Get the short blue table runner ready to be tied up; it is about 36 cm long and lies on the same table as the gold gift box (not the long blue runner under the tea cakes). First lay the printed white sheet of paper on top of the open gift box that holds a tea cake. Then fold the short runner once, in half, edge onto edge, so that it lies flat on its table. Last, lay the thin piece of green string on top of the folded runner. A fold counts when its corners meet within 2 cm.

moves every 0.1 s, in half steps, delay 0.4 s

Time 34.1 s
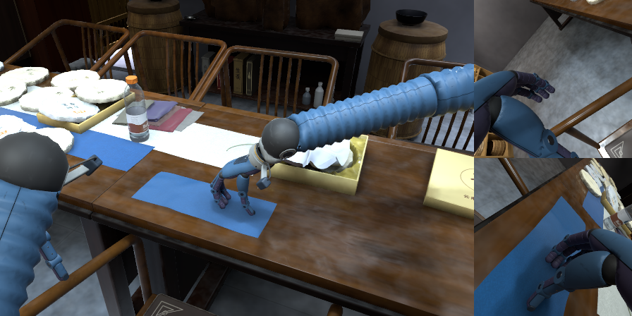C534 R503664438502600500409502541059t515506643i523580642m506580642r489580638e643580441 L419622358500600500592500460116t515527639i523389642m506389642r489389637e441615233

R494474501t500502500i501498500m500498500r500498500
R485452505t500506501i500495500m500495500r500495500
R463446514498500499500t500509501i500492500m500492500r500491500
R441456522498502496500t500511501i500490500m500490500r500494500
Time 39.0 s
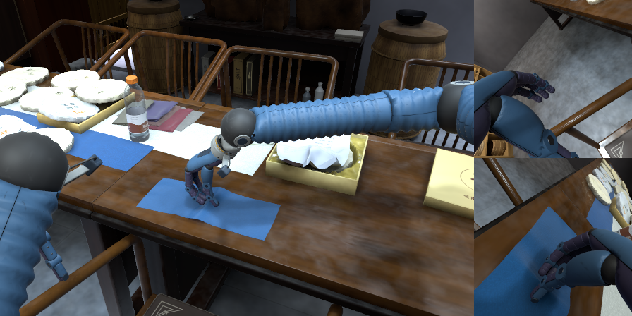C534 R482664445507600497407507537019t514516644i523550642m506550642r489547638e624597442 L419622358500600500592500460116t515527639i523389642m506389642r489389637e441615233

R504506498498500499500
Rt501507501i499498499m500498499
R502506497t501521501i497493496m499495497
Rt502534498i496488492m499492495
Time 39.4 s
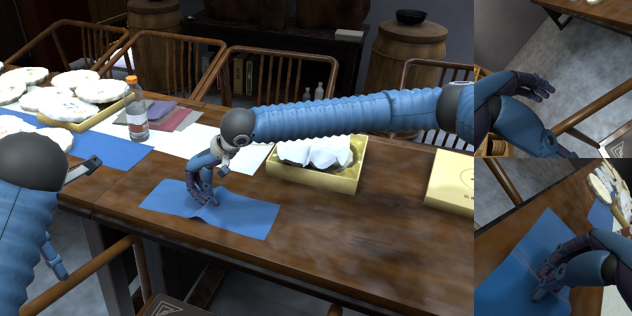C534 R482664445507600497407507537013t514516644i523545642m506544642r489542638e623597442 L419622358500600500592500460116t515527639i523389642m506389642r489389637e441615233

Rt502537498i496486492
Rt503533497i497486493m500493497
R501498498t503533497i496486494
R501502498
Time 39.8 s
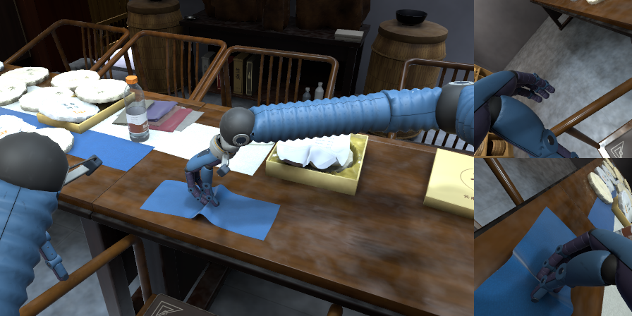C534 R483664445508600497407508536006t514519645i522541641m506541641r489542638e623597442 L419622358500600500592500460116t515527639i523389642m506389642r489389637e441615233

R501506498502500501500i498484492m498492496
R502506497
hold
hold
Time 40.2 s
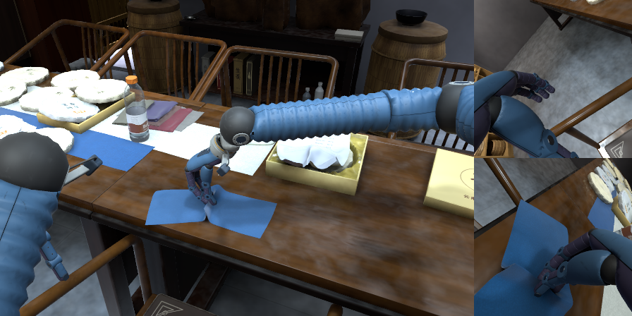C534 R483663445508600496407509536000t513526645i520541641m507540641r489542638e623597442 L419622358500600500592500460116t515527639i523389642m506389642r489389637e441615233

R501504498t504532496
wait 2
R502504497
hold
R502488497
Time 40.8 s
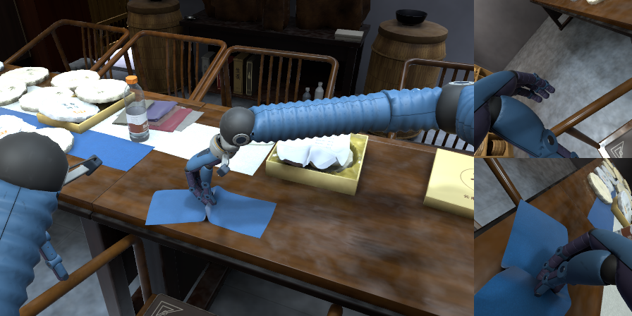C534 R482663445508600497407508537000t513526645i521540641m505540641r489542638e623597442 L419622358500600500592500460116t515527639i523389642m506389642r489389637e441615233

R502462497
R504430498t504532496
R507408497
R509396496500500500500t504532496
R515394498
R520398498
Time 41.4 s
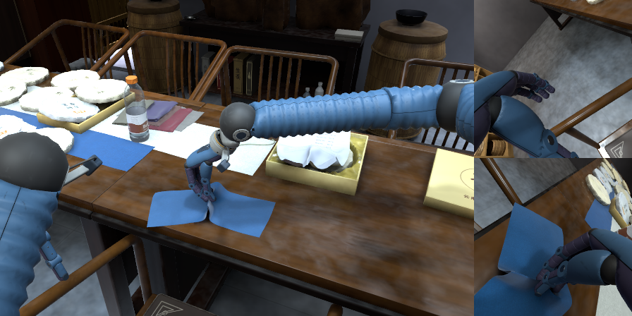C534 R483659445508600497407508537000t513526645i521540641m505540641r489542638e624596442 L419623359500600500592500460116t515527639i523389642m506389642r489389637e441615233

R521402497
R521414497
R517430496
R511454497
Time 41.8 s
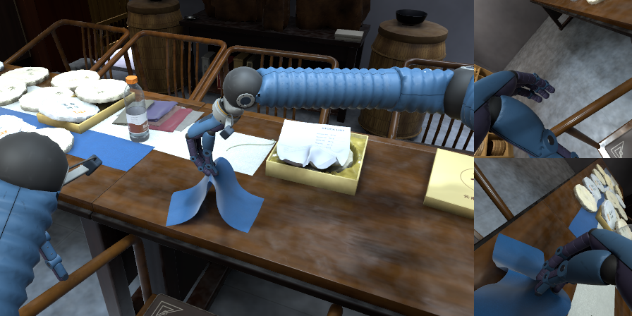C534 R485638445507600497407508537000t513527644i521540642m505540641r489542638e626589443 L419622358500600500592500460116t515527639i523389642m506389642r489389637e441615233

hold
hold
hold
hold
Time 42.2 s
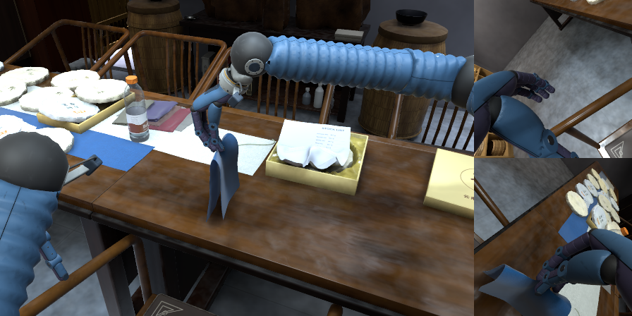C534 R489622445507600497407508537000t513527644i521540642m505540641r489542638e629584444 L419622358500600500592500460116t515527639i523389642m506389642r489389637e441615233

R502494497
R500494496
hold
hold
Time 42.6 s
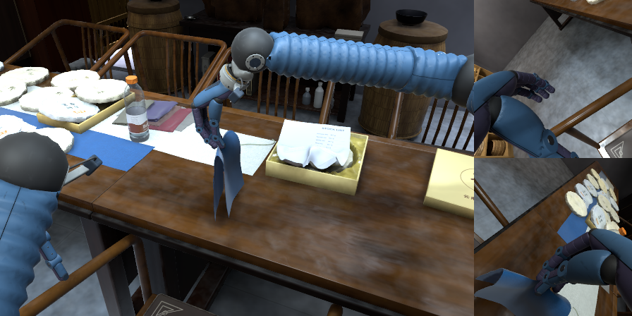C534 R489621445508600497407508537000t513527644i521540642m505540641r489542638e629583444 L419622358500600500592500460116t515527639i523389642m506389642r489389637e441615233

hold
R502496497
hold
hold
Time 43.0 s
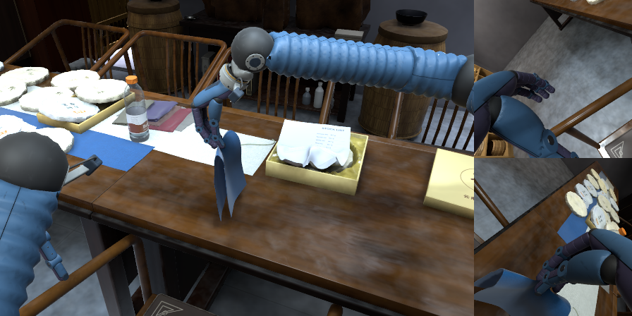C534 R489621445508600497407508537000t513527644i521540642m505540641r489542638e629583444 L419622358500600500592500460116t515527639i523389642m506389642r489389637e441615233

hold
hold
hold
hold
